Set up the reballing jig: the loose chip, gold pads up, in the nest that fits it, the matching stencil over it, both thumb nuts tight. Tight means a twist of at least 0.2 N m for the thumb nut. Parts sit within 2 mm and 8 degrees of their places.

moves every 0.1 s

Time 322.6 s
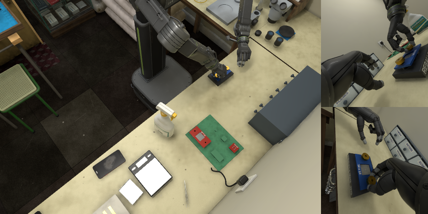C564 R579758425501600500600499491017t511522604i520553605m505551605r492533549l482533544e511660402 L611755441495571430505571571038t513486605i520435605m505436605r492466555l482467550e619703552

R498500501500546501500e489543496
R498499501500544501500
R498499502500542500500t505519495r499501499l500501499
R499499502499539500500e519515512
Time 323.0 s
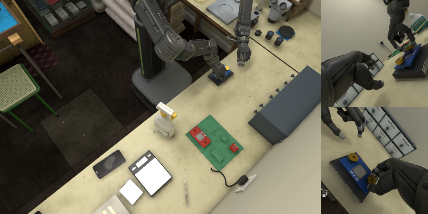C564 R579758424500600500577501436017t512523604i520554605m505551605r492534548l482534543e510672402 L611755441495571430505571571038t513486605i520435605m505436605r492466555l482467550e619703552

R500500502499536500500
R500500502500532500500e523505514
R500500502500527500500e522500514
R501500502500520500500t502518494i498492497r500501500
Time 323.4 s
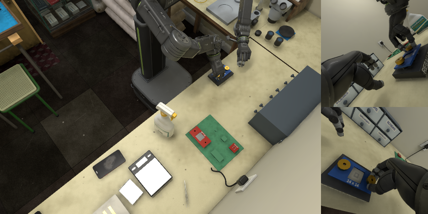C564 R578758425500600500546501411017t513524605i520554605m505551605r491535547l482535543e517674406 L611755441495571430505571571038t513486605i520435605m505436605r492466555l482467550e619703552

hold
R501500501500505500500e507499504
hold
R500499501
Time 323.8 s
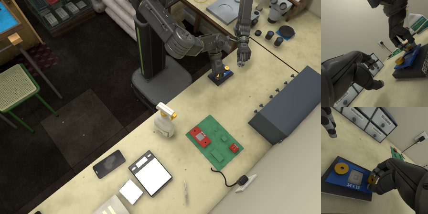C564 R578758425499600500536500407017t512524604i519554605m505551605r491536547l482535543e519674408 L611755441495571430505571571038t513486605i520435605m505436605r492466555l482467550e619703552

hold
hold
R500500501500499500500t502509498i500496499m500496498
Rt500499500i500499500m500499500
R501500501500498500500i500501500m500501500
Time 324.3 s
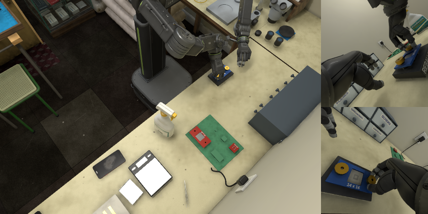C564 R578758425499600500537500407018t512523605i520555605m505552605r491536547l482535543e520673408 L611755441495571430505571571038t513486605i520435605m505436605r492466555l482467550e619703552

R501500501500497500500t500498500i500502500m500502500
R500500502500496499500t500499500i500502500m500502500
R500499501500495499500t500498500i500503500m500503500
R499499500500488500500t501493499i500508500m500511499r500500502l500499503
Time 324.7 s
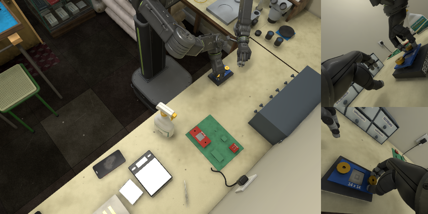C564 R579758425500600500541500409023t512521605i519557605m505555606r491536547l482535543e519673407 L611755441495571430505571571038t513486605i520435605m505436605r492466555l482467550e619703552

R499499500500479500500t501494500i500507500m500512499r500499503
R498500500500469500500i500504500m501508500r500498506l500498505
R498499500500462500500m501502500l500499503e476493485
R498499500501456500500m500498500r500500503l500500503e468499483
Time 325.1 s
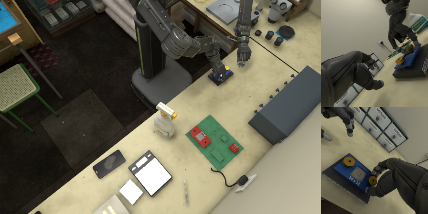C564 R579758425499600500567500426037t513515605i519563605m505565605r492534552l482533547e514671404 L611755441495571430505571571038t513486605i520435605m505436605r492466555l482467550e619703552

R498499500501451500500m500498500r500500502l501500501e466500483
R499500500501447499500r500500502l501500501e468497485
R499500500501444499500l500500501e479490490
R500499500501441499500l500500501
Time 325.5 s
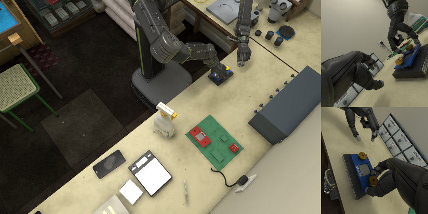C564 R579758426498600500598502479036t513515605i519563605m505563605r492534555l482533549e504670399 L611755441495571430505571571038t513486605i520435605m505436605r492466555l482467550e619703552

R500498501501443498500r500500501l500500501
R501497500501454498500
R501497498500468498500m500501501
R500497499500477499500m500501500e519486511
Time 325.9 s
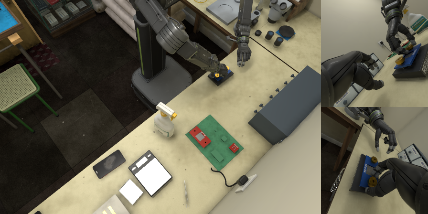C564 R580758426501600500593500536036t513515605i519563605m505563605r492534555l482533550e512658402 L611755441495571430505571571038t513486605i520435605m505436605r492466555l482467550e619703552

R498498499500480500500e508497505
R497499500500481502500
R497500499500481502500
R499500500500472501500e506510503
